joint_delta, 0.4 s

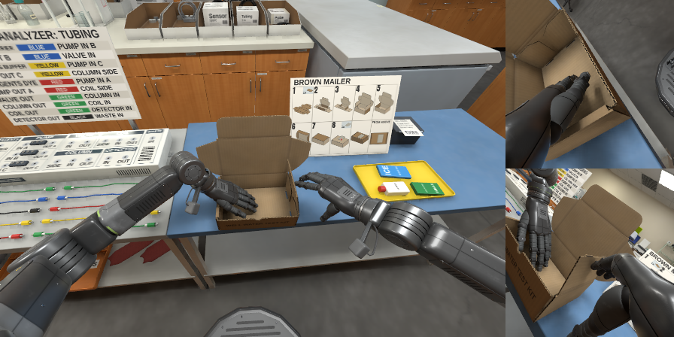R joints 1 64 -23 131 34 -27 23, 399 -187 910, 40 29 -87, 71 51 49, 96, tips 15 -12 123, 21 109 123, 4 106 125, -12 107 122, -28 105 102. L joints 47 28 -57 93 66 -76 -37, 437 72 809, 2 18 -98, -7 98 18, 30, tips 55 -104 74, 26 -144 97, 5 -153 102, -18 -145 97, -39 -120 89. Torso joints 307. Base. Head -3 46. Camera 85 -5 1397, 67 -3 -74, -5 -100 0

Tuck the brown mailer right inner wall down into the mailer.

R657488378480622437405500t500500500i500497501m500501500r500500500l500499500 L508489481486484477507485t500500501i500500500m504516515r500500500l499498497 E499500
